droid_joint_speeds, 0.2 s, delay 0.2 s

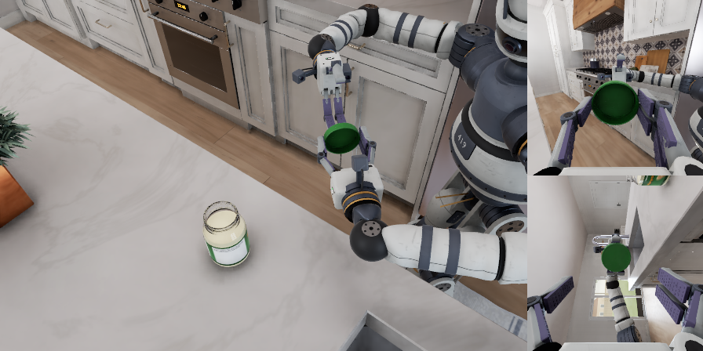R joints 99 42 101 98 -14 -35 -159, 408 40 162, 0 100 0, 0 0 -100, 120. L joints 132 56 53 85 21 -68 84, 422 144 160, 0 -100 -1, -100 0 0, 70. Torso joints 442. Camera 572 745 762, 1 -67 -75, -99 8 -9

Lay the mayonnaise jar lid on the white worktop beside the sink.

[-0.03, 0.23, 0.05, 0.10, 0.04, -0.13, -0.01, 0.00, 0.16, -0.06, -0.15, -0.29, -0.28, -0.27, 0.20, 0.49, 0.000]
